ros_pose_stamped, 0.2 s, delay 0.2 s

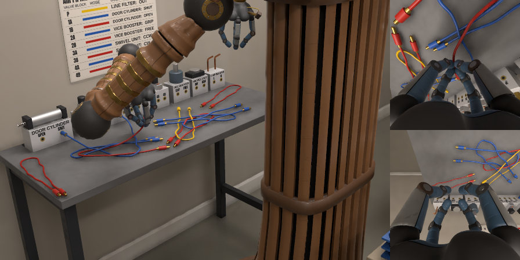R 570 -367 274, 11 1 -99, 70 71 8, 33, tips 0 -26 178, 26 0 179, 0 26 179, -26 0 179. L 591 124 65, 12 -19 -98, 22 96 -16, 4, tips 0 10 180, 11 -2 180, -1 -13 178, -12 2 172. Base. Camera -836 1109 766, 69 -60 -40, -67 -74 -4
right_pose: {position: {x: 0.5696, y: -0.3671, z: 0.2744}, orientation: {x: 0.380, y: 0.923, z: 0.024, w: 0.049}}
right_gripper: {position: 0.0330}
right_thumb: {thumb_x: 0.0000, thumb_y: -0.0264, thumb_z: 0.1784}
right_index: {index_x: 0.0262, index_y: -0.0001, index_z: 0.1786}
right_middle: {middle_x: 0.0000, middle_y: 0.0262, middle_z: 0.1786}
right_ring: {ring_x: -0.0263, ring_y: -0.0001, ring_z: 0.1786}
left_pose: {position: {x: 0.5911, y: 0.1236, z: 0.0649}, orientation: {x: 0.106, y: 0.988, z: -0.087, w: 0.069}}
left_gripper: {position: 0.0035}
left_thumb: {thumb_x: 0.0000, thumb_y: 0.0104, thumb_z: 0.1796}
left_index: {index_x: 0.0112, index_y: -0.0023, index_z: 0.1797}
left_middle: {middle_x: -0.0010, middle_y: -0.0127, middle_z: 0.1779}
left_ring: {ring_x: -0.0115, ring_y: 0.0024, ring_z: 0.1717}
base: {forward: 0.0000, left: 0.0000, turn_left: 0.000}

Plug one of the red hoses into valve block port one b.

right_pose: {position: {x: 0.5698, y: -0.3671, z: 0.2743}, orientation: {x: 0.380, y: 0.923, z: 0.023, w: 0.049}}
right_gripper: {position: 0.0333}
right_thumb: {thumb_x: 0.0000, thumb_y: -0.0265, thumb_z: 0.1784}
right_index: {index_x: 0.0265, index_y: -0.0001, index_z: 0.1787}
right_middle: {middle_x: 0.0000, middle_y: 0.0265, middle_z: 0.1787}
right_ring: {ring_x: -0.0265, ring_y: -0.0001, ring_z: 0.1787}
left_pose: {position: {x: 0.6162, y: 0.1012, z: 0.0607}, orientation: {x: -0.098, y: 0.989, z: -0.068, w: 0.088}}
left_gripper: {position: 0.0000}
left_thumb: {thumb_x: 0.0000, thumb_y: -0.0185, thumb_z: 0.1587}
left_index: {index_x: -0.0306, index_y: 0.0001, index_z: 0.1468}
left_middle: {middle_x: -0.0002, middle_y: 0.0233, middle_z: 0.1489}
left_ring: {ring_x: 0.0102, ring_y: 0.0004, ring_z: 0.1558}
